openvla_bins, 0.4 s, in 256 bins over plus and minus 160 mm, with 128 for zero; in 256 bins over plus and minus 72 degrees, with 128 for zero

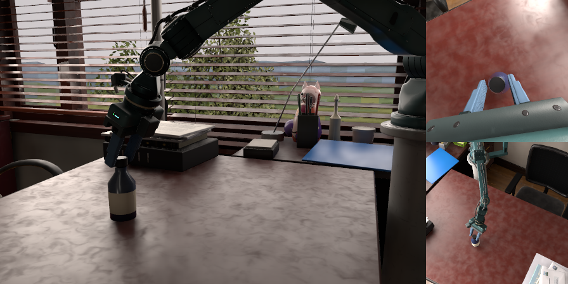R -188 31 777, -40 82 40, 49 -18 85, 43. Camera 315, -1 -98 -20

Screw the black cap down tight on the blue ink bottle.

128 130 128 111 134 100 99
